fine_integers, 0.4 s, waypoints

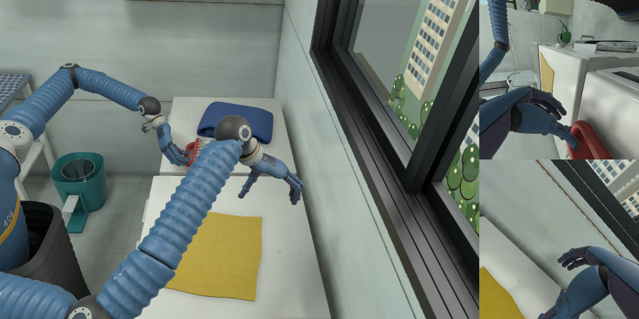R 883 -66 279, 0 0 -100, 100 0 0, 116, tips 15 -27 139, 23 111 142, 6 111 142, -11 111 137. L 618 379 52, 70 -1 -71, 4 100 3, 46, tips 15 -11 144, 23 -71 142, 6 -72 142, -10 -73 137. Camera 749 -801 996, 6 78 -63, 100 -4 4
88272,-6590,27862,22214,22209,-50,11620,1502,-2702,13872,2305,11069,14224,606,11095,14215,-1056,11149,13747,61839,37946,5178,638,23631,88,4561,1500,-1108,14409,2298,-7134,14209,586,-7205,14194,-1021,-7299,13720

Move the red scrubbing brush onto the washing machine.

88265,-6610,27861,22215,22210,-28,11620,1502,-2701,13873,2305,11069,14224,607,11094,14215,-1056,11148,13747,62918,37880,3877,640,23632,90,4650,1485,-1083,14411,2305,-7141,14207,653,-7165,14192,-1024,-7288,13722
